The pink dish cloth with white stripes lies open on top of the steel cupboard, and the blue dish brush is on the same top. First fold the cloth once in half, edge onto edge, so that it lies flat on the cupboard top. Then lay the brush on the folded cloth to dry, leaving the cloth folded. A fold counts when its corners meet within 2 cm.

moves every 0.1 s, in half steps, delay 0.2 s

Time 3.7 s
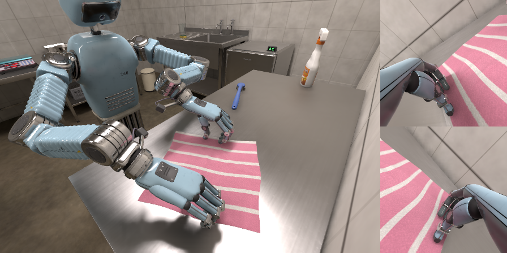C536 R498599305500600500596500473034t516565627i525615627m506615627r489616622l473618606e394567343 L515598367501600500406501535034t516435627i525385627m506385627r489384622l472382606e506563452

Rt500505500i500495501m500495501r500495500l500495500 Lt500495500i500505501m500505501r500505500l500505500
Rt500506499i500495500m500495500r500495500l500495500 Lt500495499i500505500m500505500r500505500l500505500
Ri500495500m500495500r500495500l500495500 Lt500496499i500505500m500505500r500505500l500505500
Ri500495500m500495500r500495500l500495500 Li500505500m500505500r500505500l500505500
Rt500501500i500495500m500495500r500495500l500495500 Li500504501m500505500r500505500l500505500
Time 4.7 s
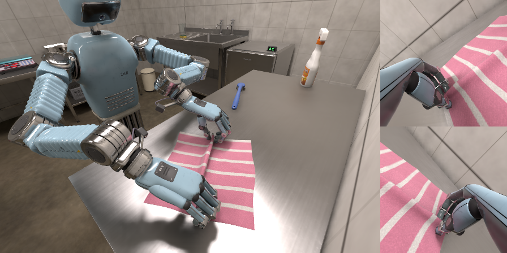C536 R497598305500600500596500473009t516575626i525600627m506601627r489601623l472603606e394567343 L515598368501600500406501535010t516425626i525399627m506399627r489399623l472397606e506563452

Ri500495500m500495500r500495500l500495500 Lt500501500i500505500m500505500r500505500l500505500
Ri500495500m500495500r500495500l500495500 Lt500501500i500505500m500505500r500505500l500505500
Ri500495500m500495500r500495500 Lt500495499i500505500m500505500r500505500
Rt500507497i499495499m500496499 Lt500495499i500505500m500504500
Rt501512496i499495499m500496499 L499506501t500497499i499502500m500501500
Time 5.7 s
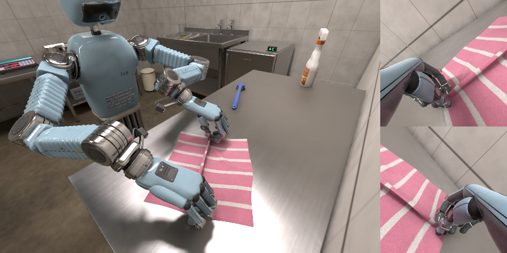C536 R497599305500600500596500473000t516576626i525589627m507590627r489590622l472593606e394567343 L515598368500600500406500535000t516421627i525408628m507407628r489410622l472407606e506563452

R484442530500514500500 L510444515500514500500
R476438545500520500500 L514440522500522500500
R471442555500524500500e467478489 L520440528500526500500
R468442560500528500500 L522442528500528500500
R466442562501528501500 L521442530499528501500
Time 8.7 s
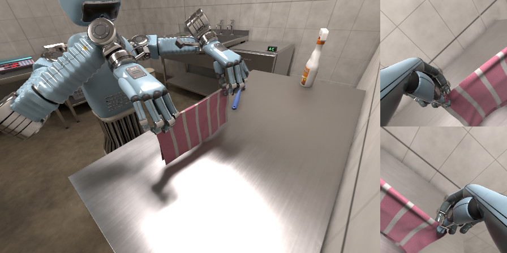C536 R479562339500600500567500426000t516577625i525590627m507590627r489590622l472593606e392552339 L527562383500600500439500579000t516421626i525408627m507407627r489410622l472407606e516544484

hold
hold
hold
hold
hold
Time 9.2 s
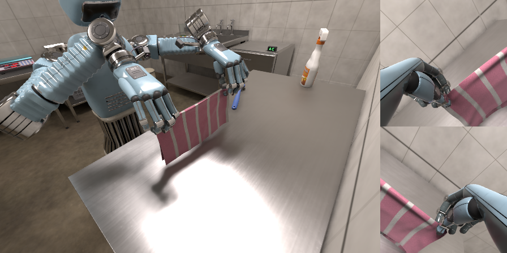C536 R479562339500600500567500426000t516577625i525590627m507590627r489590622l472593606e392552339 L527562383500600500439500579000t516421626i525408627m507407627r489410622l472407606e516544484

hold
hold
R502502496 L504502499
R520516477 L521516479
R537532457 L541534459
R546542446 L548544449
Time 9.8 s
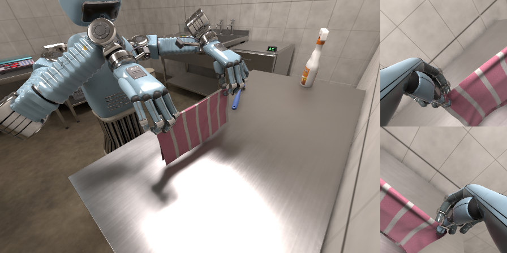C536 R479562339500600500567500426000t516577625i525590627m507590627r489590622l472593606e392552339 L528562383500600500439500579000t516421626i525408627m507407627r489410622l472407606e516544484

R546544446 L547544450
R544546450 L545546452
R543552452 L545552455
R541558450 L544558456
R540560454 L544560456499500499500
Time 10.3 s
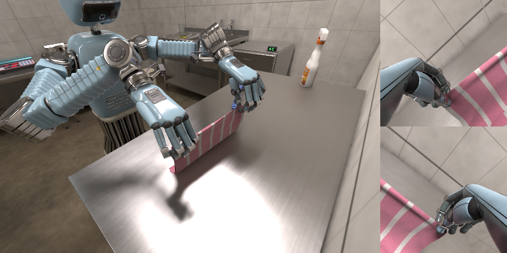C536 R492574325499600500567501426000t516577625i525590627m507590627r489590622l472593606e398557342 L541574369500600501439499580000t516421626i525408627m507407627r489410622l472407606e514551471

R540560454e521516511 L541560456
R537558454 L541558459
R532548461 L535548464
R526538469 L529538472
R521530473 L524532476
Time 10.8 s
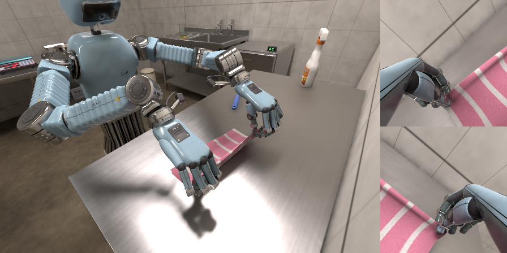C536 R504590313499600501567501426000t516577625i525590627m507590627r489590622l472593606e405562346 L552590357499600501440499580000t516421626i525408627m507407627r489410622l472407606e510557458

R518528476 L523528477
R511518482 L514516485
hold
hold
hold
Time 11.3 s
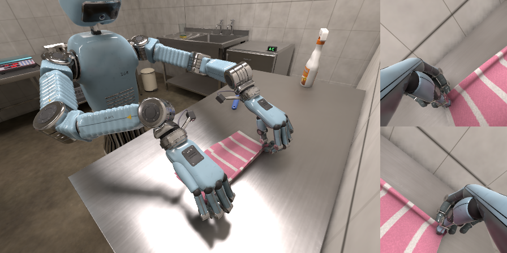C536 R509597307500600500567501426000t516577625i525590627m507590627r489590622l472593606e409563348 L557597351500600500440500580000t516421626i525408627m507407627r489410622l472407606e507558452

L501502501
Rt501509498r500501500 Li499507498r500499500
Rt500503500i500502500m500504500r500508501l499506501 L501500501t501495499i500499500m499498500r500492501l499494501
R499500499t500492502i501517501m500513501r500515501l500515502 L503500500t501508501i501484500m500484500r500485501l499484502
Rt500483502i502526501m500527500r500527500l499522501 Lt501516501i500479500m499476500r500473500l500478501
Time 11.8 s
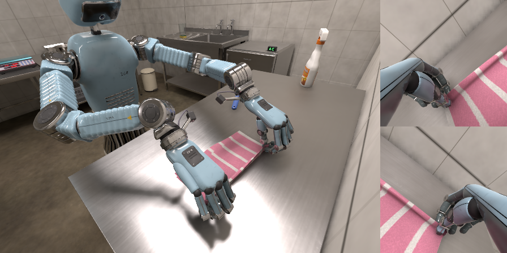C536 R509597307500600500567500426000t516576626i525590627m507590627r489590623l472593606e409563348 L557597351500600500439500580000t516421626i525408628m507407628r489410622l472406606e507558452

Rt500482501i500522500m499523500l501522499 Lt500519502i500481500
Ri499514499r500514499l501515498 Lt500511501i499487500m500488500r500486499l501487498
Rm500505499 Lt499507500l501492498
Rt500498498 Lm500498500
Lt500504498
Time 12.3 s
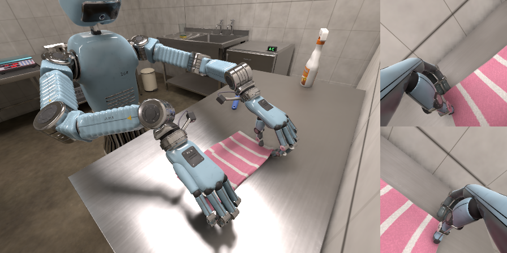C536 R509597307500600500567500426040t516561630i525618628m506617628r489619623l472622607e409563348 L557597351500600500439500580039t516438628i525383628m507382628r489381623l472381607e507558451

Lt500499498l500499500
R500498500
Lt500499500
hold
L500498500
R500500500
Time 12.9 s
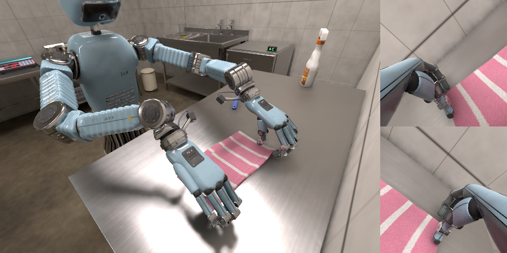C536 R509597307500600500567500426043t516559627i525619627m507619627r489620623l472623606e409563348 L557597351500600500439500580044t516441628i525381628m506381628r489380623l472377606e507558451

R501500499
L501500499
R500498500
R501494499 L501494499
R502470493 L504468502
R498444489 L506446510500496500500e509468508
R470428481 L503444546500490500500
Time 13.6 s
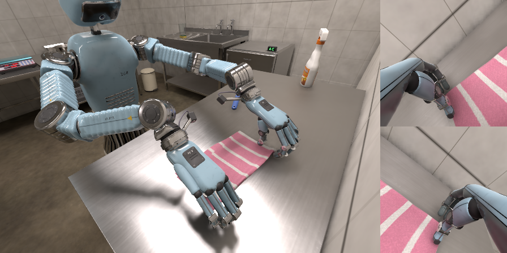C536 R509596306500600500567500426043t516559627i525619627m507619627r489620623l472623606e410561348 L558596351500600500439500580044t516441628i525381628m506381628r489380623l472377606e507557451

R441424475 L498454585500486500500
R426422474 L495462603500484500500
R424424474 L495466606501484501500
R424428471e443460475 L496474607501484501500
R431432473 L496480607501484501500
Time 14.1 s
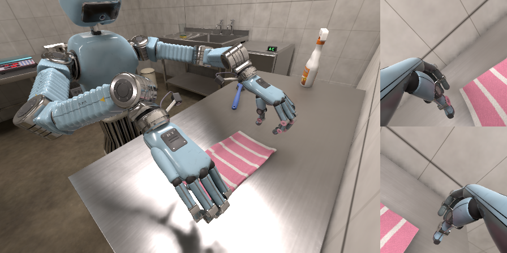C536 R499578301500600500567500426043t516559627i525619627m507619627r489620623l472623606e402555343 L558583366501600499432501573044t516441628i525381628m506381628r489380623l472377606e513553466

R456454486 L496488610501484504500
R485486495 L496494610501482504500
L496498610501482501500
L496498610503484500500e483470598
L495498612501482501500
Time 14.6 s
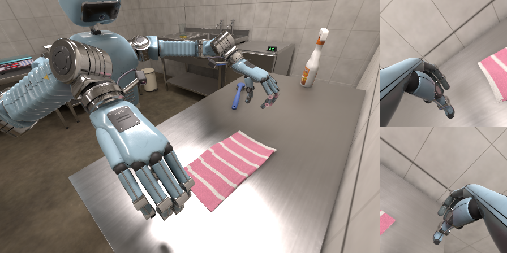C536 R485565295500600500567500426043t516559627i525619627m507619627r489620623l472623606e391548339 L557579399501600499420501560044t516441628i525381628m506381628r489380623l472377606e514550498

L495498612503482503500
R499500501 L496498610503482503500
L496498610501482501500
L495498612501482501500
L495496603501484501500
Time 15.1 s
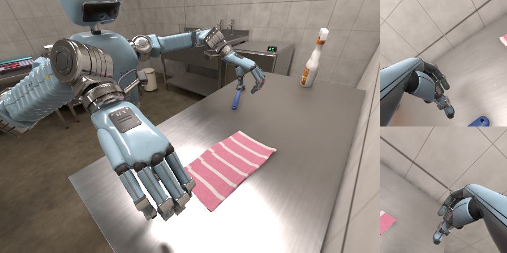C536 R485565295500600500567500426043t516559627i525619627m507619627r489620623l472623606e391548339 L556578426501600499412501547044t516441628i525381628m506381628r489380623l472377606e507541519

L496496562
hold
L501502501501498501500
L500500500
hold
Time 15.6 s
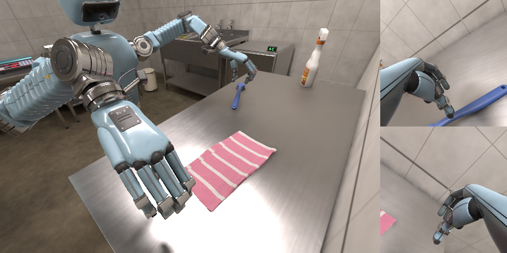C536 R485565296500600500567500426043t516559627i525619627m507619627r489620623l472623606e391548339 L555578446500600500407501537044t516441628i525381628m506381628r489380623l472377606e495524533

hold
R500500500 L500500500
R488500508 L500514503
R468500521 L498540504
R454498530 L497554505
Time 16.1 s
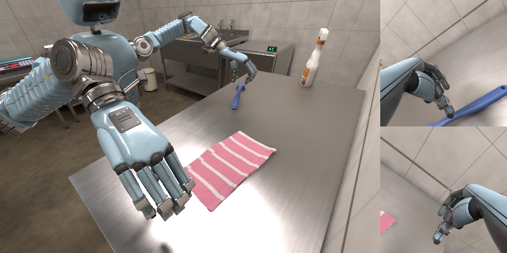C536 R485565296500600500567500426043t516559627i525619627m507619627r489620623l472623606e390549339 L556578446500600500407500537044t516441628i525381628m506381628r489380623l472377606e496524533

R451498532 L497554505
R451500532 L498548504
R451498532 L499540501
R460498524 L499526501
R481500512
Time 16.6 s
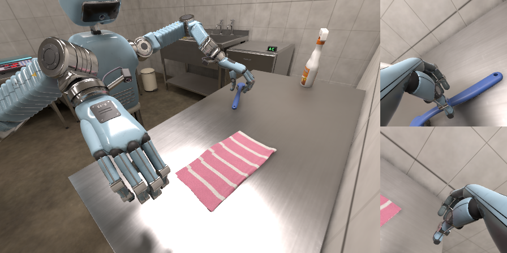C536 R474565303500600499567499426043t516559627i525619627m507619627r489620623l472623606e379550337 L555591447500600500407500537044t516441628i525381628m506381628r489380623l472377606e497528533

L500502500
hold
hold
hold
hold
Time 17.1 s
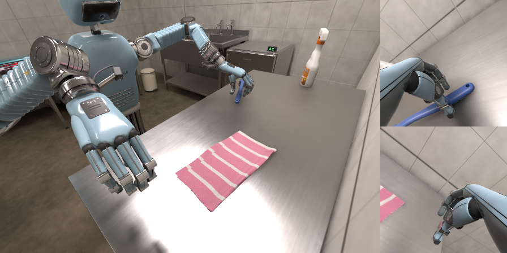C536 R469565306500600500567500426043t516559627i525619627m507619627r489620623l472623606e374551337 L555594447500600500407500537044t516441628i525381628m506381628r489380623l472377606e497530532

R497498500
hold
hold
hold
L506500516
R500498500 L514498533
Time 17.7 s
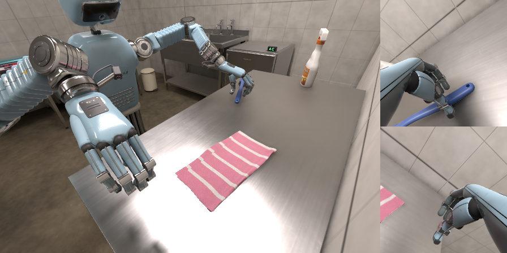C536 R469565306500600500567500426043t516559627i525619627m507619627r489620623l472623606e374551337 L555594447500600500407500537044t516441628i525381628m506381628r489380623l472377606e497530532

L516498539
L516498539500502500500
L518500538
L516498536
L509498522
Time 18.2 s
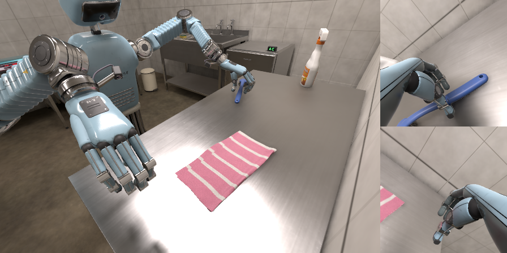C536 R469565306500600500567500426043t516559627i525619627m507619627r489620623l472623606e374550337 L559594456500600500407500537044t516441628i525381628m506381628r489380623l472377606e493522534

L502498509
hold
hold
Lt500496499i500505499m500505499r500505500l500505500
hold
Lt500496500i500505500m500505500r500505500l500505500
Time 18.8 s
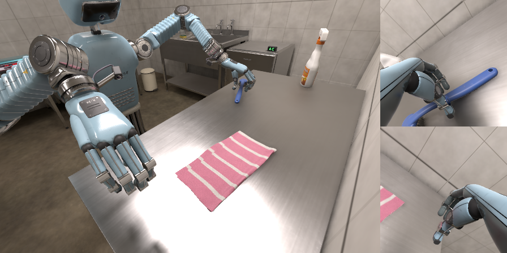C536 R469565306500600500567500426043t516559627i525619627m507619627r489620623l472623606e374550337 L561594460500600500407500537044t516441628i525381628m506381628r489380623l472377606e491518535

Lt500495499i500505500m500505500r500505500l500505500
Lt500495499i500505500m500505500r500505500l500505500
Li500505500m500505500r500505500l500505500
Lt500496502i500505500m500505500r500505500l500505500
Lt500496500i500505500m500505500r500505500l500505500
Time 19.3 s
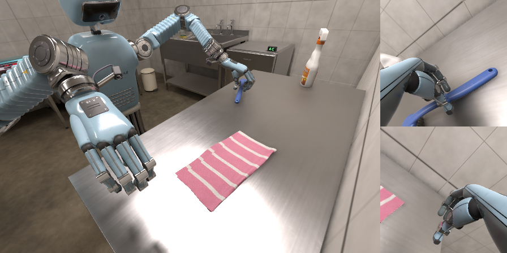C536 R469565306500600500567500426043t516559627i525619627m507619627r489620623l472623606e374550337 L561594460500600500407500537028t516434626i525389627m506389627r489388623l472386606e491518535

Lt500495499i500505500m500505500r500505500l500505500
Lt500496499i500505500m500505500r500505500l500505500
Lt500498501i500500501m500505500r500505500l500505500
Lt500500501i500501500m500499500r500505500l500504500
Lt501497499i499503499m500500499r500501500
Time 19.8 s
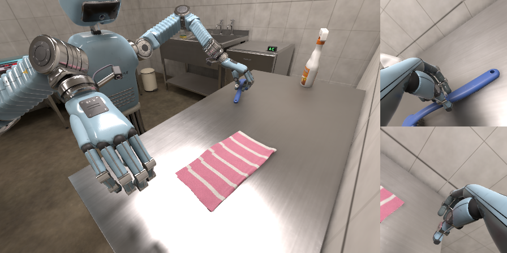C536 R469565306500600500567500426043t516559627i525619627m507619627r489620623l472623606e374550337 L561594460500600500407500537016t516428626i525396627m506396627r489396623l472394606e491518535

Lt501492497i499505498m500501499r500501499
L500496500i499505498m500502499r500501499
L499480499t500492499i499508499m500506500l500504500
L498460494t500491496m500506499r500501500
L494440484
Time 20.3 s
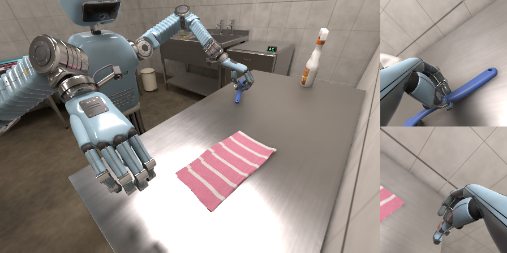C536 R469565306500600500567500426043t516559627i525619627m507619627r489620623l472623606e374550337 L561594460500600500407500537014t516427627i524397627m506396627r489398622l472398606e490517535

L491432478t501491495r500501500
L494454484
L498484494
hold
hold
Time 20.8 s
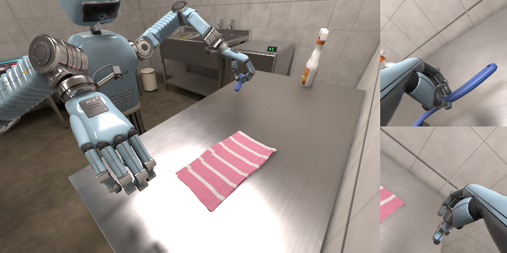C536 R469565306500600500567500426043t516559627i525619627m507619627r489620623l472623606e374550337 L559581456500600500407500537011t515426626i524398628m507397628r489399622l472401606e488513534

L487498458500504500500
L474498416500510500500
L470500403500512500500e564604470
R500500500 L469498402500512500500
L468496400500512500500
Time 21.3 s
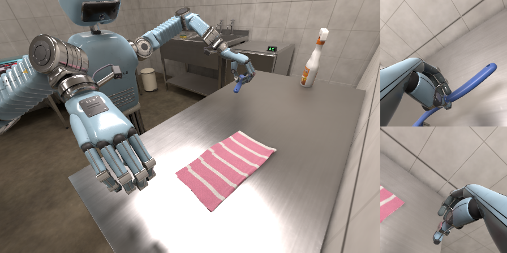C536 R469564306500600500567500426043t516559627i525619627m507619627r489620623l472623606e374550337 L557580447500600500409500540011t515426626i524398628m507397628r489399622l472401606e494523533

L469498402500512500500
L468498403499512499500
L468498403499512499500
L468498403500512500500
L469498402500512500500
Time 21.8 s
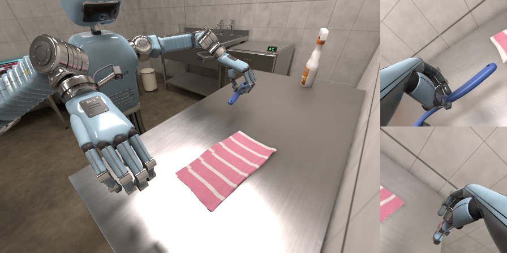C536 R469565306500600500567500426043t516559627i525619627m507619627r489620623l472623606e374551337 L547580418500600500414500551011t515426626i524398628m507397628r489399622l472401606e511548510

L470498403499512499500
L469498405499512499500e509512414
L469498405500512500500e505506415
L469496405497512500500
L469498405497512500500t502493498i500507498
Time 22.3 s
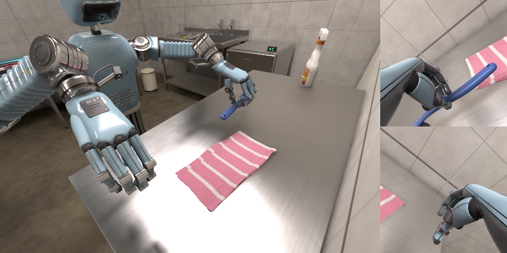C536 R469564306500600500567500426043t516559627i525619627m507619627r489620623l472623606e374550337 L539579391500600501420500561011t515426626i524398628m507397628r489399622l472401606e515553484

L470496403499512499500
L469498405499512499500
L469498405497512500500
L470500403497512500500
L472504408497512500500
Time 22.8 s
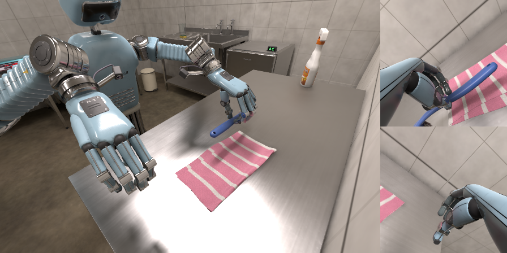C536 R469565306500600500567500426043t516559627i525619627m507619627r489620623l472623606e374551337 L530579364500600501428499569011t516426626i525399628m507397628r489400622l472401606e511554460

L476522425499508499500e474500443
L484540445499506499500
L490550461
L493554474497502500500
R499500501 L499544487
